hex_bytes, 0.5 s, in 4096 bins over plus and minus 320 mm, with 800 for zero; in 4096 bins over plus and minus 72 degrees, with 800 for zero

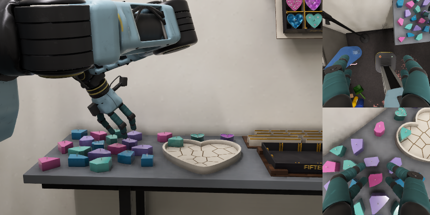R -117 275 965, 36 86 35, 70 -1 -72, 44, tips 19 -30 131, 19 30 131, -19 29 131, -19 -29 131. L -520 -17 791, 4 98 19, 98 0 -19, 112, tips 19 66 131, 19 -66 131, -19 -66 131, -19 66 131. Base. Camera 1197, 0 22 98, 100 1 0

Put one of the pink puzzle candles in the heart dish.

7FA8008088008008009B78008008008008008008008008008008008008008037FF800800800000800800800800800800800800800800800800800800800
